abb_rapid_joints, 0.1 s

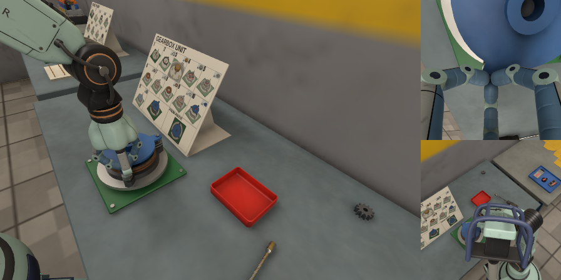R joints -22 -4 130 -6 44 45, 285 120 86, 0 0 -100, 95 -31 0, 4, tips 0 -11 132, 8 4 133, -9 5 133. Torso joints 198. Base. Camera 350 -281 465, 28 73 -62, 94 -33 3
MoveAbsJ [-22.5,-3.8,130.2,-5.8,43.8,44.5], vmax, fine, tool0;
g_MoveTo 4.5;
Set_thumb [0.0,-10.8,132.4];
Set_index [8.4,4.2,132.6];
Set_middle [-8.9,5.5,132.6];
Set_torso [197.6];
Set_base [0.0,0.0,0.0];

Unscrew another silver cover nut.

MoveAbsJ [-22.5,-3.4,129.9,-6.2,44.0,16.3], vmax, fine, tool0;
g_MoveTo 0.0;
Set_thumb [0.0,-5.9,129.4];
Set_index [1.4,1.2,127.6];
Set_middle [-3.0,0.5,127.6];
